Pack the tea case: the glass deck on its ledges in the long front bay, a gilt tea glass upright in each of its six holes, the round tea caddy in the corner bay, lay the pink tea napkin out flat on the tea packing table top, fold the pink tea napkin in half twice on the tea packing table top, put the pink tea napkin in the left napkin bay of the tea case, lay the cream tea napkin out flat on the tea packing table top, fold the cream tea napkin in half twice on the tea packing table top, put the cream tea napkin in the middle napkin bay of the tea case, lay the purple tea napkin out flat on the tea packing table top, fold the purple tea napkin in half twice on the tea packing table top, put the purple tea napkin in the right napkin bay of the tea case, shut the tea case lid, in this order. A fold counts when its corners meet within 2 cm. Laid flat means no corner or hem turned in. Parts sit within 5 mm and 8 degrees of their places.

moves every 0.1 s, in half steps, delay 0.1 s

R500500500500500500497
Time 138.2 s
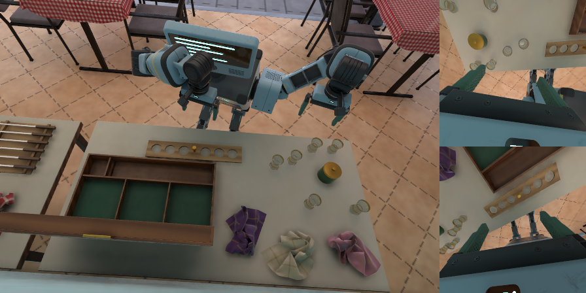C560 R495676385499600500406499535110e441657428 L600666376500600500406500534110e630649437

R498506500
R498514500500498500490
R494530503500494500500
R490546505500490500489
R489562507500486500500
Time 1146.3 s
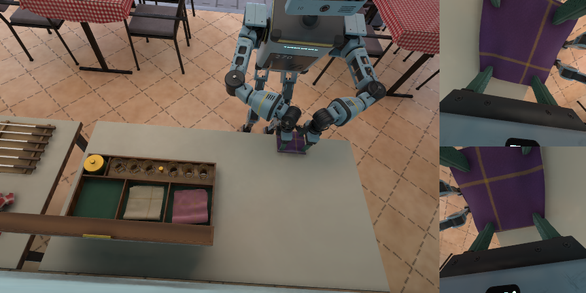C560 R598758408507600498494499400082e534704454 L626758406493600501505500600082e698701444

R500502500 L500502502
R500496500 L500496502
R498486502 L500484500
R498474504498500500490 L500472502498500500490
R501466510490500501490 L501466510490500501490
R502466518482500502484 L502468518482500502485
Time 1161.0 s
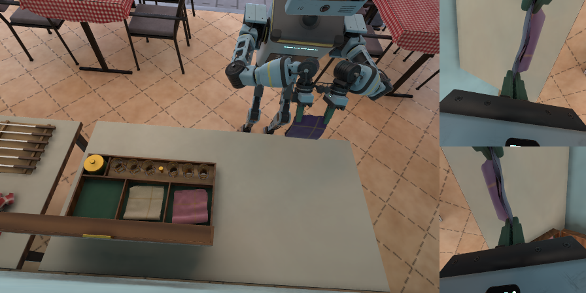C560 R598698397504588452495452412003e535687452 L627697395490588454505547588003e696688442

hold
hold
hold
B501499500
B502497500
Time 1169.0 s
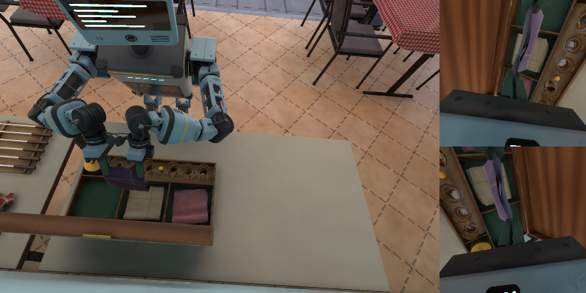C560 R413698332505588452495452412003e350687386 L442697331491588454504547588003e511688378

B504490500
B504490500
B504490500
B504490500
B504491500
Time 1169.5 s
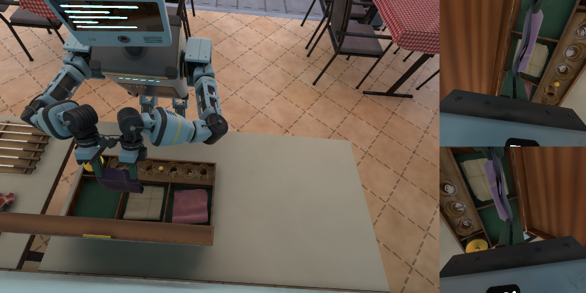C560 R407698331505588452495452412003e344687384 L437697329491588454504547588003e505688376

B504491500
B503491500
B503492500
B503492500
B503492501
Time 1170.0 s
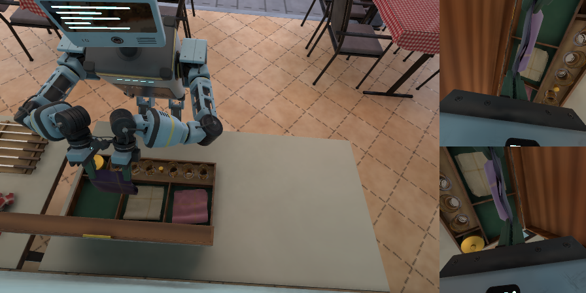C560 R403698329505588452495452412003e340687383 L432697327491588454504547588003e501688374

B503493501
B503494500
B503495499
B502495500
B501496500
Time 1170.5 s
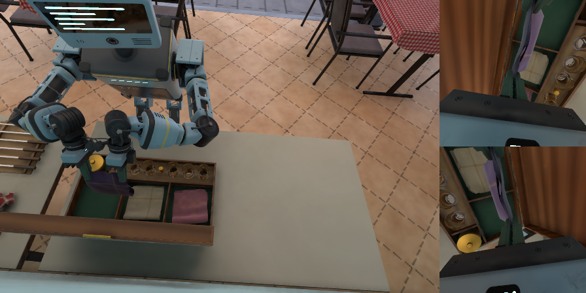C560 R399698328505588452495452412003e336687382 L429697326491588454504547588003e497688373

B501497500
B501498500
B501498500
hold
hold
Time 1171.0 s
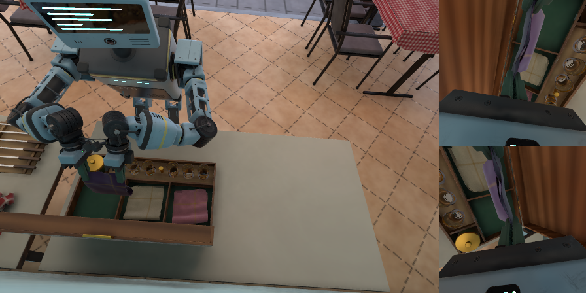C560 R398698327505588452495452412003e335687381 L427697325491588454504547588003e496688373

hold
hold
hold
hold
hold
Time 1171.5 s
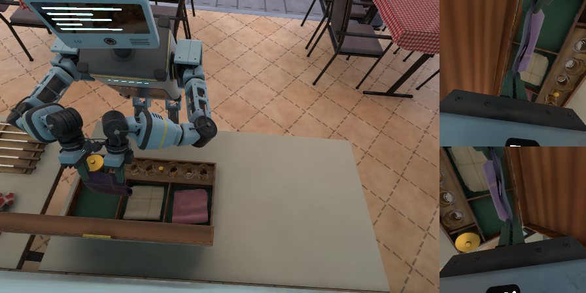C560 R398698327505588452495452412003e335687381 L427697326491588454504547588003e496688373

hold
hold
hold
hold
hold
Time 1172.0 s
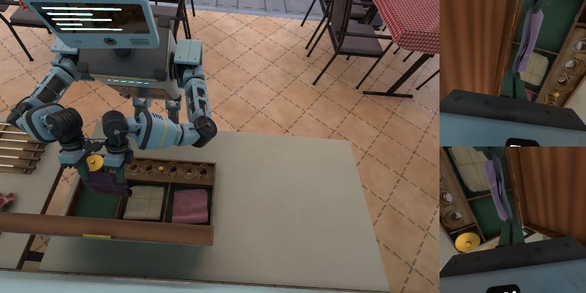C560 R398698327505588452495452412003e335687381 L427697326491588454504547588003e496688373

hold
hold
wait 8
R498502498 L498502498
R496502494e490490503 L494502497e502488500
R489506491e486486503 L489506491e500484500
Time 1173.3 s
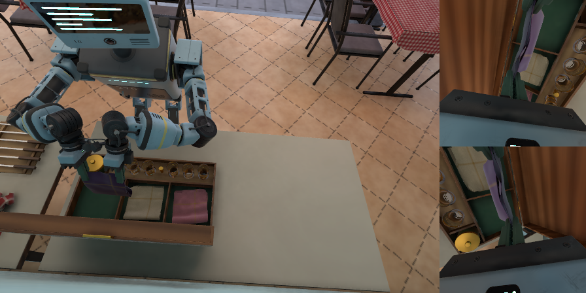C560 R398698327505588452495452412003e335687381 L427698325491588454504547588003e496688373

R485508487e484490503 L487506487e492486499
R483510485502500500500e486498503 L481512486e488494499
R479510484 L479512484e482500498
R477510484 L479510484502500500500
R477510484 L479512484
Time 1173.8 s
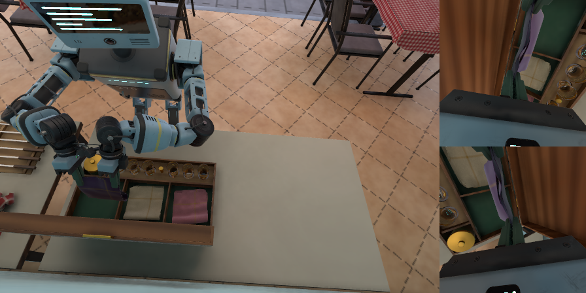C560 R392701323504588453495453412003e330686382 L422701321491589455504546589003e492685372

R477510484 L479510484
R479512484502500500500 L479510484
R478512482 L478512482
R478512482 L477512484
R478512482 L479512484502502502500
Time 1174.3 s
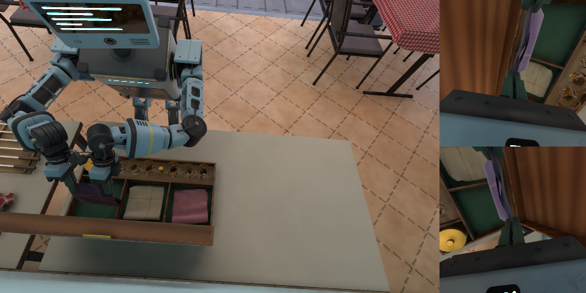C560 R386704318505588454495454411003e328688383 L416704316491589455504546589003e485685371

R479512484 L478512482
R479512484502502500500 L478512482500500500500
R478510482 L477510484
R479510484 L479510484500500500500
R477512486 L478512482
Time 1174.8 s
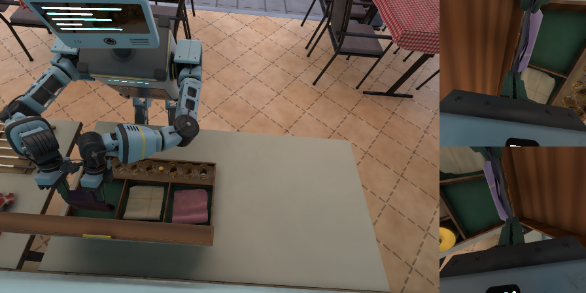C560 R380707313504589454494455411003e326689384 L410707311490589456505545589003e478685371

R477512484 L478512482
R479512484 L477512484502500500500
R481516486502500500500 L479514484
R485518487 L485518485
R491522489 L489522489
